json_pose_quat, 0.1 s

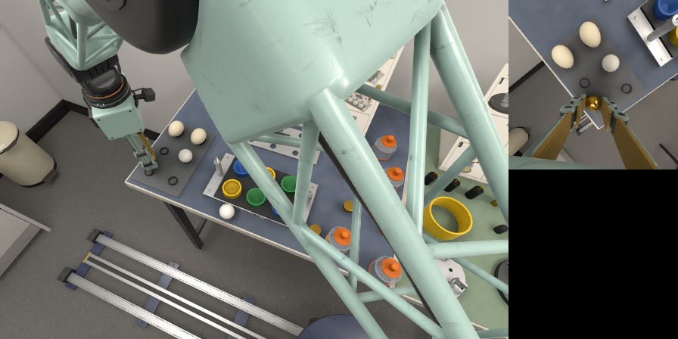R 855 -309 37, 0 0 -100, -71 70 0, 38. Base. Camera 404 -31 680, 20 -47 -86, -92 -39 0
{"arm": {"position": [0.855, -0.309, 0.037], "rotation": [0.000, 0.385, -0.923, 0.000], "gripper": 0.038}, "base": [0.000, 0.000, 0.000]}

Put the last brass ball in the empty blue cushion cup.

{"arm": {"position": [0.855, -0.309, 0.052], "gripper": 0.032}}
